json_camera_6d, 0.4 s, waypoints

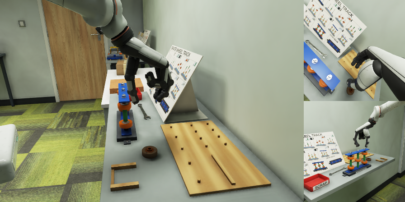R -15 -15 697, -1 94 34, 92 -13 38, 56, tips 21 28 177, 34 105 178, 9 105 178, -14 57 94, -30 56 84. Base. Camera 1192, -2 -94 -35
{"arm": {"position": [-0.015, -0.015, 0.697], "rotation": [-0.402, -0.314, 0.860, 0.916, -0.129, 0.380], "gripper": 0.056, "thumb": [0.021, 0.028, 0.177], "index": [0.034, 0.105, 0.178], "middle": [0.009, 0.105, 0.178], "ring": [-0.014, 0.057, 0.094], "little": [-0.030, 0.056, 0.084]}, "base": [0.000, 0.000, 0.000]}

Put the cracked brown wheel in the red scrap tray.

{"arm": {"position": [-0.007, 0.019, 0.621], "rotation": [-0.470, -0.303, 0.829, 0.883, -0.159, 0.442], "gripper": 0.056, "thumb": [0.021, 0.028, 0.177], "index": [0.034, 0.105, 0.178], "middle": [0.009, 0.105, 0.178], "ring": [-0.014, 0.057, 0.094], "little": [-0.030, 0.056, 0.084]}, "base": [0.000, 0.000, 0.000]}
